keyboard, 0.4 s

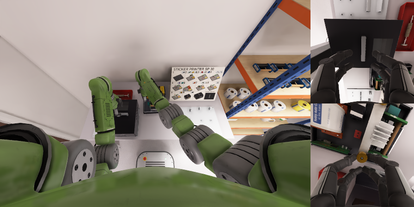R -75 720 462, 0 100 0, 40 0 -92, 21, tips 18 -18 146, 18 18 147, -18 6 146, -18 -6 146. L -251 625 309, 0 100 0, 0 0 100, 46, tips 18 31 147, 18 -31 147, -18 -31 146, -18 31 147. Base. Head 0 60. Camera 827, 0 87 50, 100 0 0

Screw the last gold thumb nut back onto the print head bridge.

R> w3 e6 x18 thumb 0 20 -14 index 0 -27 -22 middle 0 -25 -24 ring 0 25 -24
